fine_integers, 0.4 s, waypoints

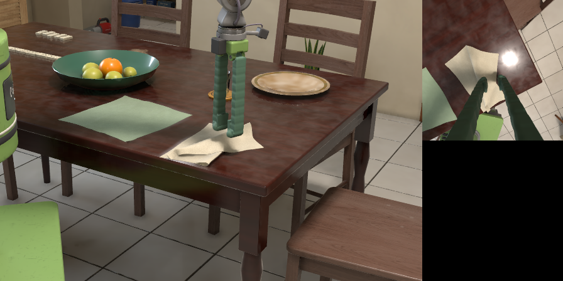R 704 -45 69, -1 0 -100, 38 -92 0, 34. Camera 282 -1493 655, 24 89 -38, 97 -25 2
70429,-4517,6869,-30798,-6145,167,3368

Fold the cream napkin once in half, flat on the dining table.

78332,-3576,6541,-31378,-1863,62,3368
